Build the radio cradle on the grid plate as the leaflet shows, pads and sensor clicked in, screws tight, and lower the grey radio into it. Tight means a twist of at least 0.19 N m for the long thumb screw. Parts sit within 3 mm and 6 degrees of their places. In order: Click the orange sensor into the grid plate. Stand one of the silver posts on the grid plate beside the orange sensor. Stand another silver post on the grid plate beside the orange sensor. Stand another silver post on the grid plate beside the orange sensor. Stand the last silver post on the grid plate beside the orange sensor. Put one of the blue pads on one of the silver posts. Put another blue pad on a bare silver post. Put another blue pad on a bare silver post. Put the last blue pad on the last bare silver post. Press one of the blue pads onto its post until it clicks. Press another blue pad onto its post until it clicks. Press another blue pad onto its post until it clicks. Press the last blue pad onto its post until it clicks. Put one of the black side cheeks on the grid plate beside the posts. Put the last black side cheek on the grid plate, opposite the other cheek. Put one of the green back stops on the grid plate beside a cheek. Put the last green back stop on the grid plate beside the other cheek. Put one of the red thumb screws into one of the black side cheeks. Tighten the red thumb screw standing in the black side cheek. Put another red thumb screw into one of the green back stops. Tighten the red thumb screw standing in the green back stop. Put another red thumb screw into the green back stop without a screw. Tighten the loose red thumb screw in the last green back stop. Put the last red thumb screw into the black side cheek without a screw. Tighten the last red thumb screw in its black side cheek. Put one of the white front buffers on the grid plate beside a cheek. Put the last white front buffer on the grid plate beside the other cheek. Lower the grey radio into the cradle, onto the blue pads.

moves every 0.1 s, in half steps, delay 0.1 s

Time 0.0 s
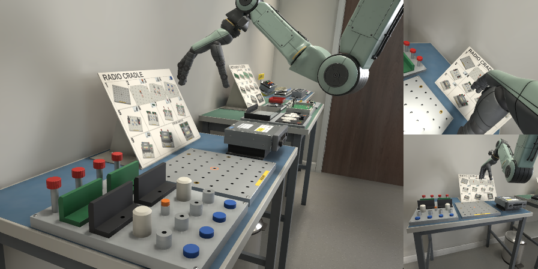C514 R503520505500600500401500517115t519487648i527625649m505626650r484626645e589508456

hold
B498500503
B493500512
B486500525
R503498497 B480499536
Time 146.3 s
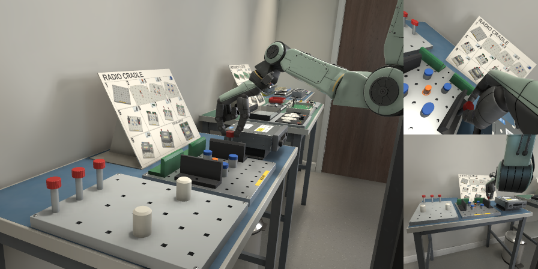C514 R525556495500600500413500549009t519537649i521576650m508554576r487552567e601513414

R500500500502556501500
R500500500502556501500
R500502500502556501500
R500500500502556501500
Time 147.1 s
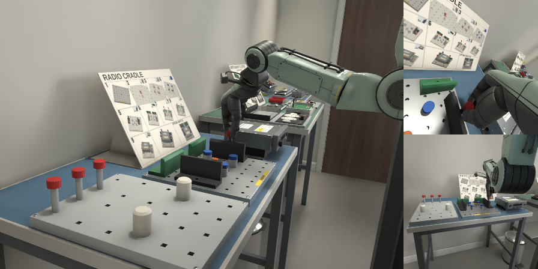C514 R525556495500600502476498597009t519537649i521576650m508554576r487552567e602513410

R501500503500546500500
R501500503500532500500
R501500503501516498500
hold
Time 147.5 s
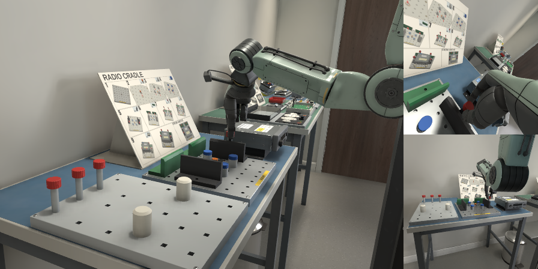C514 R525556495500600502506498600009t519537649i521576650m509554576r487552567e597513414

R502500501498500499500
hold
hold
Rt501512497i502488497m500500501r500500501
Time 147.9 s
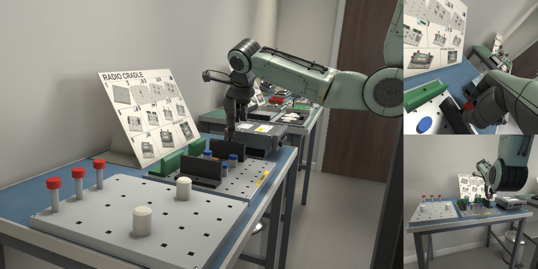C514 R525556495500600502507498600009t519537649i521576650m509554576r487552567e597513414

Rt500499500i500502500m500500502r500499502
Rt499495500i501505500m500500503r500499503
Rt494497500i505503500m500500503r500499503
R500502500t488502500i511499500m500500503
Rt484507500i514494500m500500503r500500502
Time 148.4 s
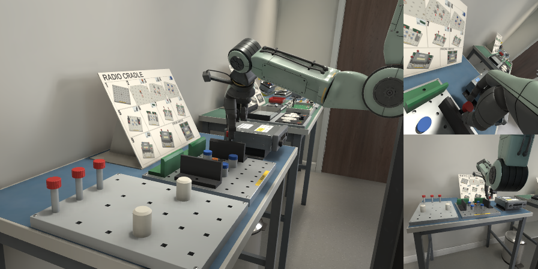C514 R526556495500600501507498600015t516533649i525580650m508554579r487550571e597513414

Rt488508500i512492500
Rt497510499i504491499r500500502
Rt507513499i496488497m500500501
Rt512515498i492485495
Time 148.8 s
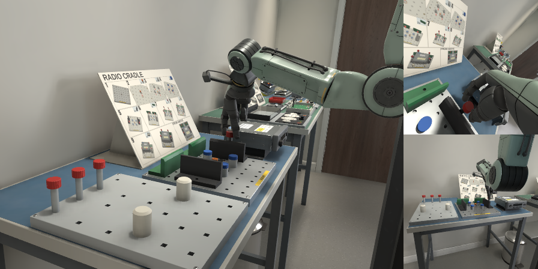C514 R526557495500600501507499600000t503543649i537570649m508554582r487550573e597513414

Rt514509500i493489497m500500501
Rt514509499r500500501
Rt514509499i494490496m500500501
Rt514511497
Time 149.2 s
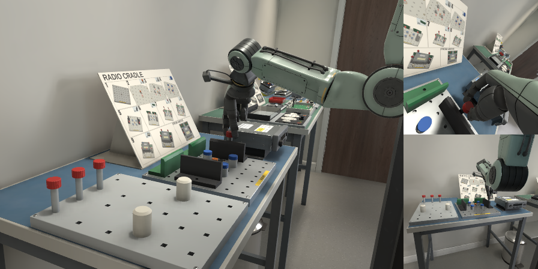C514 R526556495500600502507498600001t507542650i533571651m508554583r487550574e597513414

Rt514512496i494488494
Rt514514495i494488494
Rt514515495i494487494
Rt513516495i496486495
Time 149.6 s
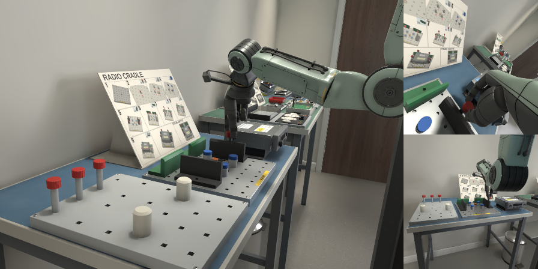C514 R526557495500600501507499600007t512538649i526574650m508554583r487550574e597513414

Rm500500501
Rt504500499i498501500
R497498501t502497499i499504500
Rt501496500i499505500
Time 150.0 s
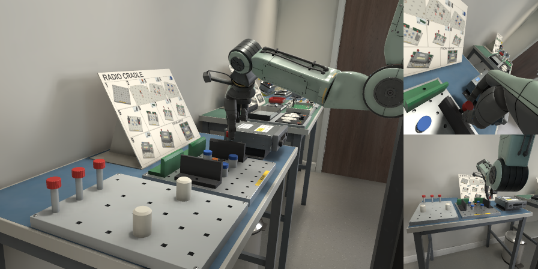C514 R526557495500600501507499600011t518535649i521576650m508554584r487550574e597513414

Rt498498500i503503500
Rt491501500i509500500
Rt486506500i514495500
Rt485509500i513492500
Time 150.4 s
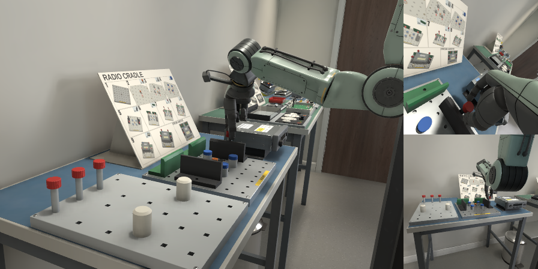C514 R526557495500600501507499600014t513534649i528579650m508554584r487550574e597513414

Rt493509500i507492500
Rt503511499i499490498
Rt511514498i493486496
Rt513514498i493485495
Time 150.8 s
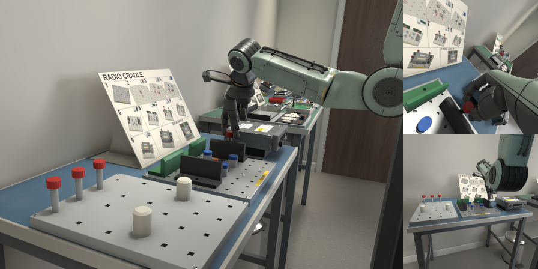C514 R526557495500600501507499600000t505545649i536569649m508554584r487550574e597513414

Rt513508500i494490497
Rt514508499
Rt514509498i494490495
Rt514511497i494489495
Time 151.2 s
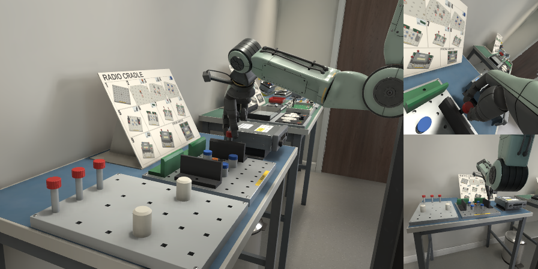C514 R526556495500600502507498600001t507542650i533570650m508554584r487550574e597513414

Rt514513496i494488495
Rt514514495i494487495
Rt514516495i495487495
Ri496486495
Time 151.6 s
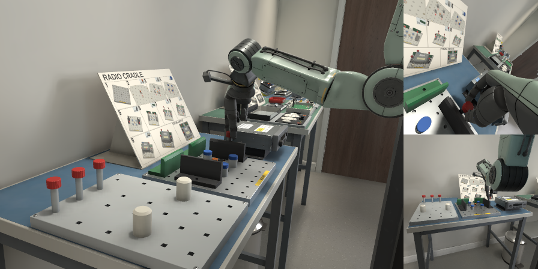C514 R526557495500600501507499600008t514537649i525574650m508554584r487550574e597513414

Rt511518495
Rt503499499i498503500
Rt501496499i499506500
Rt499497500i501505500
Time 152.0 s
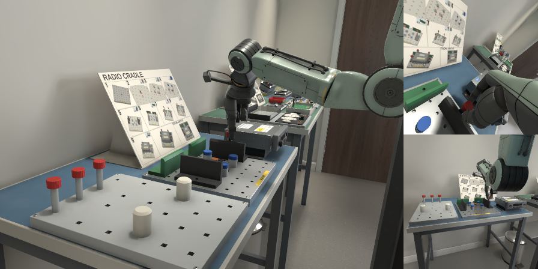C514 R526557495500600501507499600011t519535649i521576650m508554584r487550574e597513414

Rt494499500i507502500
Rt488504500i513497500
Rt485508500i514493500
Rt489509500i509492500
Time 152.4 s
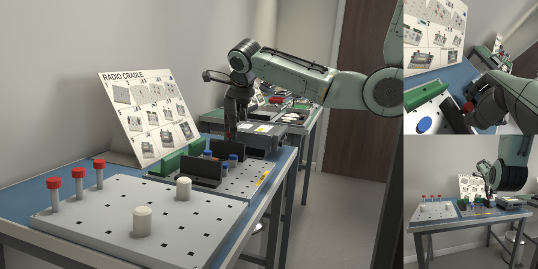C514 R526557495500600501507499600012t509535649i531578650m508554584r487550574e597513414

Rt499510500i502491499
Rt508513499i495487497
Rt513515498i493485495
Rt514510499i494489496
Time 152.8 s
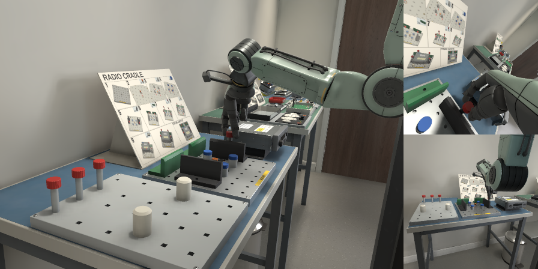C514 R526557495500600501507499600000t504544649i536569650m508554584r487550574e597513414

Rt514509499i494490496
Rt513509498
Rt514511497i494489495
Rt514512496i494489495
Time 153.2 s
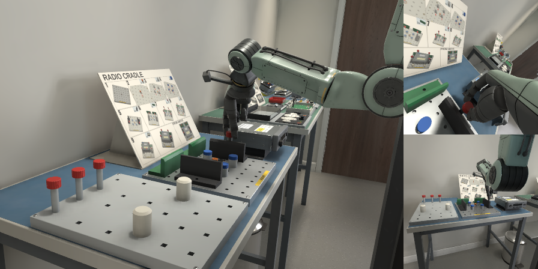C514 R526557495500600501507499600002t508541650i532571650m508554584r487550574e597513414

R498500499t514514495i494488494
Rt513515495i494487495
Rt513517495
hold
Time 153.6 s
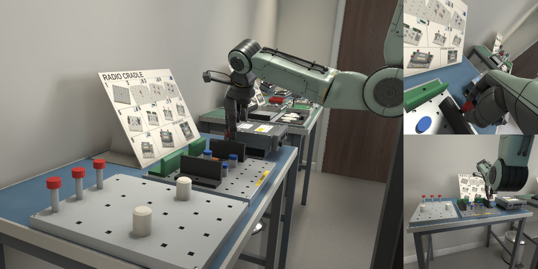C514 R526557495500600501507499600008t515537649i524574650m508554584r487550574e597513414

Rt503500499i498502500
Rt502497499i499505500
Rt501497499i500505500
Rt497498500i504503500
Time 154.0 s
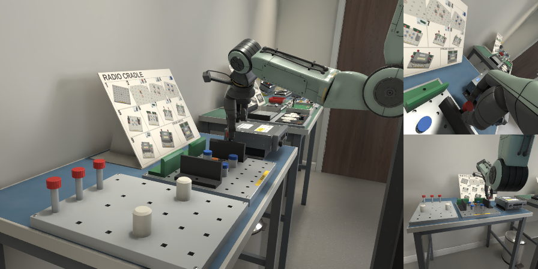C514 R526557495500600501507499600013t519534649i521578650m508554584r487550574e597513414

Rt489502500i510499500
Rt485506500i514494500
Rt486509500i512492500
Rt495509500i505491499
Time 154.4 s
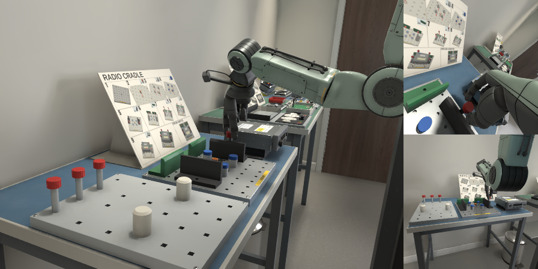C514 R525557495500600501507499600010t506536649i534576650m508554584r487550574e597513414

Rt505512499i497489497
Rt512515498i493486496
Rt515510499i494489497
hold
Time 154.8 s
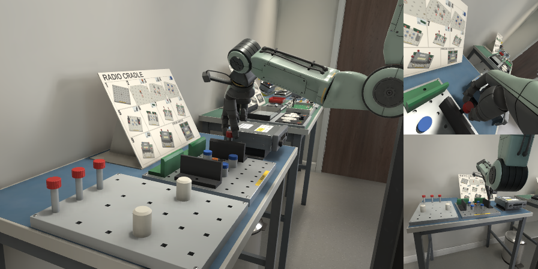C514 R526557495500600501507499600000t504544649i535569649m508554584r487550574e597513414

Ri494490496
Rt514511497
Rt514512497i493489495
Rt515513496i494488495
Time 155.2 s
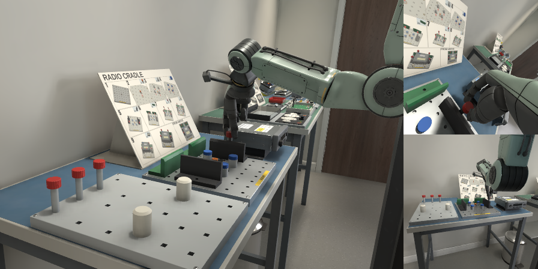C514 R526557495500600502507498600003t509540649i531571650m508554584r487550574e597513414

Rt514514496i494488495
Rt513516495i495487495
Rt512517495
Rt504500499i497501500
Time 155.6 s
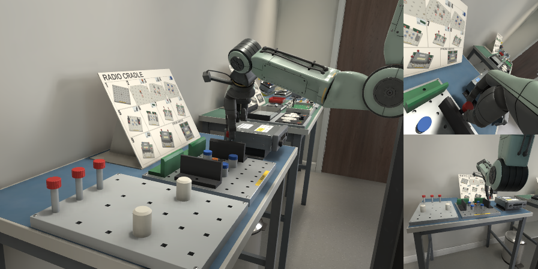C514 R526557495500600501507499600009t517536650i523575650m508554584r487550574e597513414

Rt502498499i499503500
Rt501497499i500505500
Rt498498500i502504500
Rt492500500i508501500
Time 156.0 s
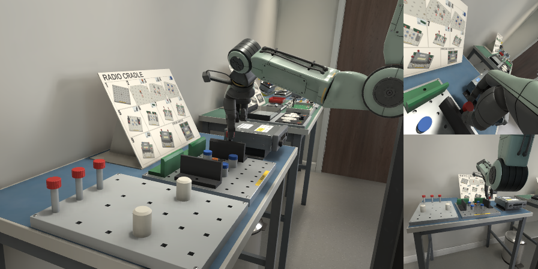C514 R525557495500600501507499600014t519533649i521579650m508554584r487550574e597513414

Rt486504500i513496500
Rt485508500i513492500
Rt491509500i508492500
Rt501511499i500490498
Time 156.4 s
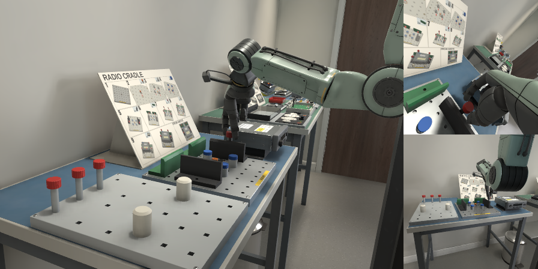C514 R525557495500600501507499600007t503538650i536574650m508554584r487550574e597513414

Rt510514498i494487496
Rt513515498i493485495
R500500500t514509500i494490497
Rt514509499
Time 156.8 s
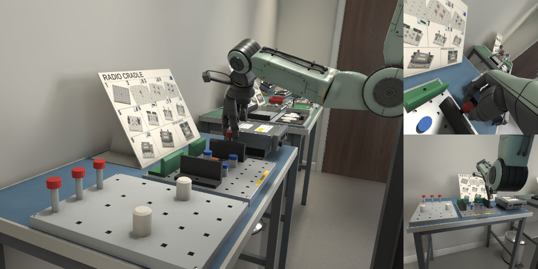C514 R526557495500600501507499600000t505544649i535568650m508554584r487550574e597513414

Rt514510498i494490495
Rt514511497i494489495
Rt515513496i494489494
Rt515514496i494488495
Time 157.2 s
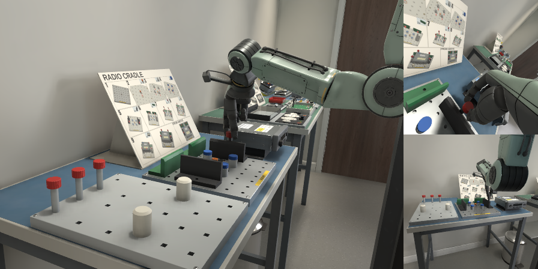C514 R526557495500600501507499600004t509540649i530572650m508554584r487550574e597513414

Rt514515495i495487495
Rt513516495i496486495
hold
Rt503499499i498502500
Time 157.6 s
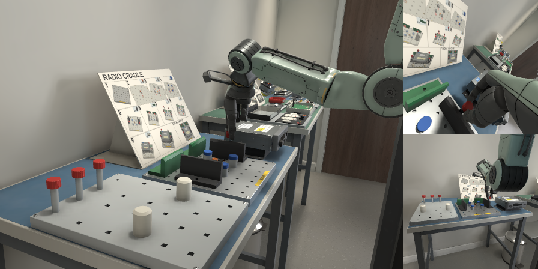C514 R526557495500600501507499600009t518536650i522575650m508554584r487550574e597513414

Rt500496499i499505500
Ri500505500
Rt494499500i505502500
Rt488503500i511498500
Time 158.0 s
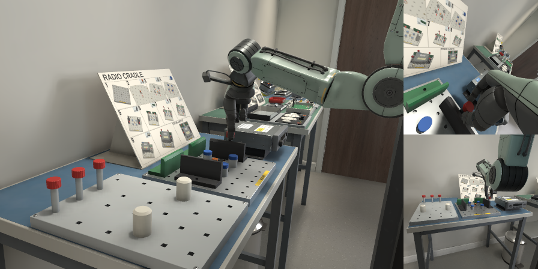C514 R525557495500600501507499600015t517533649i523580650m508554584r487550574e597513414

Rt485507500i515494500
Rt488508500i512492500
Rt497510500i504491499
Rt507513499i496488497
